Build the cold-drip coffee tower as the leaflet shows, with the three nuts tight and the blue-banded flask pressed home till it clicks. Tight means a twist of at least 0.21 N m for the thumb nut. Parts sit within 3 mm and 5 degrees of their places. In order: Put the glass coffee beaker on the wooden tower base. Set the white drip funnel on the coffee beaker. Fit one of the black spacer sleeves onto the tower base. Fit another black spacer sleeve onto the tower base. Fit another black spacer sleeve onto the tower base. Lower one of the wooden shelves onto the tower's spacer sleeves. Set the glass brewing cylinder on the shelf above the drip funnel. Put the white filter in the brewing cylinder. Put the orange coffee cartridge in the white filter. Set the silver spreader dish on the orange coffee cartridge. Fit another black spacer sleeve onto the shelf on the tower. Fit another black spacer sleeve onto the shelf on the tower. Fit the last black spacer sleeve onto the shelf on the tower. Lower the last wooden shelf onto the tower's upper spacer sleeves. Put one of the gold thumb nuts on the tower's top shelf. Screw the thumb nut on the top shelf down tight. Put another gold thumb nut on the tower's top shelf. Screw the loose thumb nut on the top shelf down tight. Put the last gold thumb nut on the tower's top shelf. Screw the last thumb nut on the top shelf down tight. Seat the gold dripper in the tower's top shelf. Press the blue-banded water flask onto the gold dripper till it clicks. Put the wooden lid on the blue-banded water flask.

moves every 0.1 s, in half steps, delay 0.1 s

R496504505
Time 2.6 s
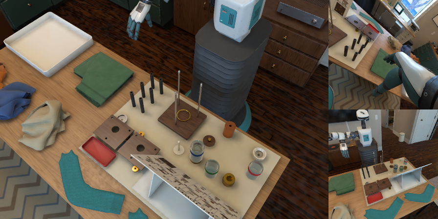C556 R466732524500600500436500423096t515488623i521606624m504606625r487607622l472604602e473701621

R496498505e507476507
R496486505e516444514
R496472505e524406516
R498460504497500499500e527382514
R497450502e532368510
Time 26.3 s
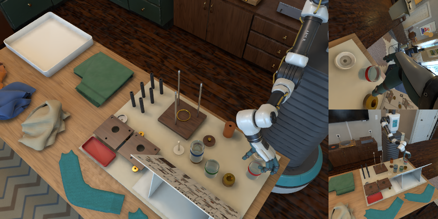C556 R587771365484595472587500451096t515488623i523606624m506606625r489545595l477553601e624729445

Rl501500484
Rr500501497l501500498
R504504501t500511501i500487501m500488500l500500497
R502520501t500512501r500500499
R502534501t500507501i500494500m500489500
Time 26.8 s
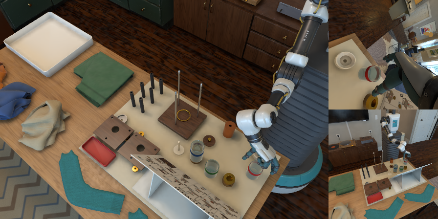C556 R587771365484595472587500451096t515490624i524602625m506604625r490541567l479539562e624729445

R502542501t500505500i500498500m500495500
R504534501t500505501i500497500r500500499
R504514501t500503500i500498500r501500500
R502500501t500507501i500496501m500496500r500500499
Rt500499500i500501500m501500500r500500501
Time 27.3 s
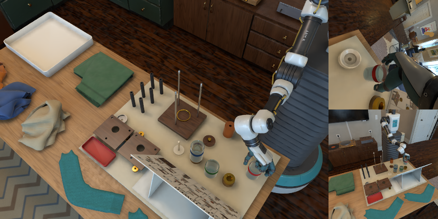C556 R587780365484595472587500452075t515502625i524592625m506592625r490540566l478539559e624729445

Rt500503500i500496500m500495500
Rt500501499i500498499m500495500
Rt500501499i500496500
Rt500502500i500495500m500495500
Rt500505500i500495500m500495500r500500499
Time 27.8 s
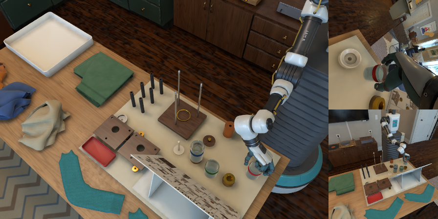C556 R586780365484595472587500451067t515505624i524588625m506586625r490540567l478539559e624729445

Ri500495500m500495500
Ri500495500m500495500
Rt500504500i500495500m500495500
Rt500504500i500495500m500495500
Rt500504500i500495500m500500499
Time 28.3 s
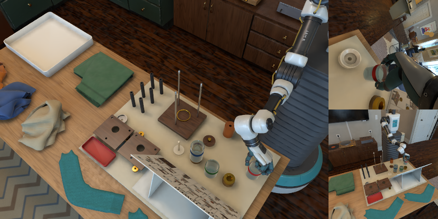C556 R586780365484595472587500451055t515510624i524580625m506579625r490540566l478539559e624729445

Ri500498500m500498499
Rt500512499i499496499m500494498r500500498l501501498
Rt501519498i499492499m500490498r500500497
Rt501521497i499490499m500490498l501501497
Rt501521497i499489499m500489498r500500497
Rr500500497l500500498
Rm500488498l500500498
R499484504t501521497r500500497l500500498
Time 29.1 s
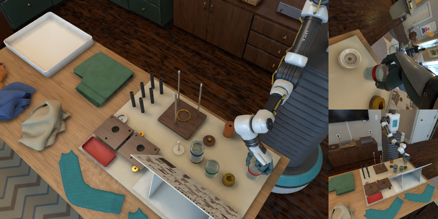C556 R586780365484595472587500451050t515513624i524578626m506578625r490540562l479540556e624729445

R493464508500504500500
R475448521501510498500r500501497l500501498
R454442538502520494500
R438442551504526495500
R432442560504530495500r500501498l500501498
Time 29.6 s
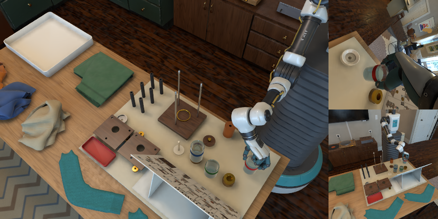C556 R581771369484595474583499445050t515512625i524578626m506577626r490541558l478541553e621731449

R434440563503532497500
R433436564504532500500
R437436566504532500500r499502499
R438434568504532501500
R437434570504532501500
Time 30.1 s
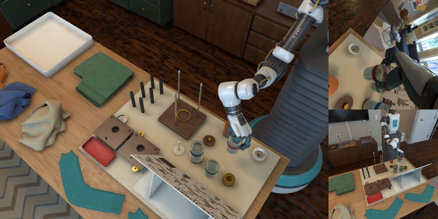C556 R562756386480596482564499423050t515512625i524578626m506577626r490542556l478542551e610733460

R439432567501534503500
R437430566500534504500
R437434560500532504500
R434434561500534506500
R432432562498534506500
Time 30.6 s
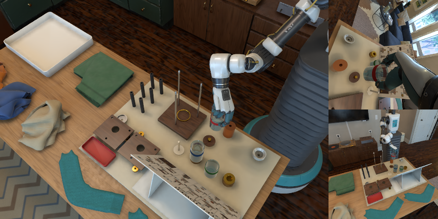C556 R544739404473596490538501408050t515512625i524578626m506577626r490543556l478542551e598730473

R434430563498530506500
R435428563498528506500
R439428565499528504500
R443428566499526502500
R449430566499524502500
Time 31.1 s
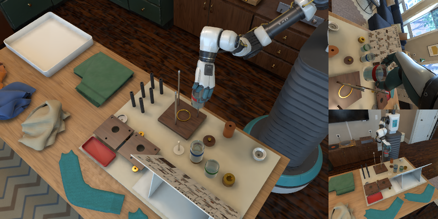C556 R526722421467595497511501401050t515512625i524578626m506577626r490543556l478542551e586721486

R454432566500522500500
R464452555500516500500
R480488535500510500500
R493530519
R499566508
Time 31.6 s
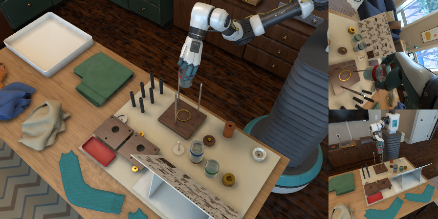C556 R514710436468595502494500400050t515512625i524578626m506577626r490543556l478542551e579712495

R503588503
R506598502
R506600502
R504600501
R502596501
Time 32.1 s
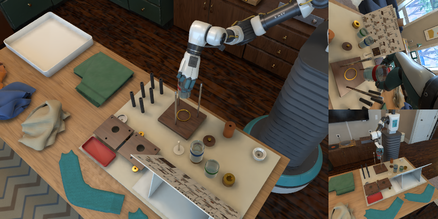C556 R514733438468595503493500400050t515512625i524578626m506577626r490543556l478542551e585721504

R501596496
R503598497
R503596497
R504586500
R504568500
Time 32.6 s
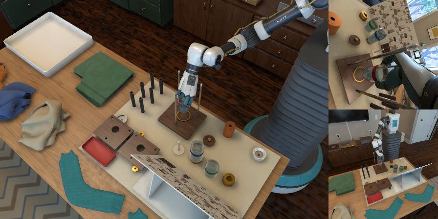C556 R514760437468595503493500400050t515512625i524578626m506577626r490543556l478542551e593730504

R504544501
R504518501
hold
hold
hold
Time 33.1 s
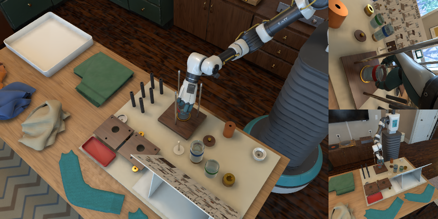C556 R514771437468595502493500400050t515512625i524578626m506577626r490543556l478542551e596733503

hold
hold
R503494499
R503492499
hold
R502494501
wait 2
R504498501498500499500
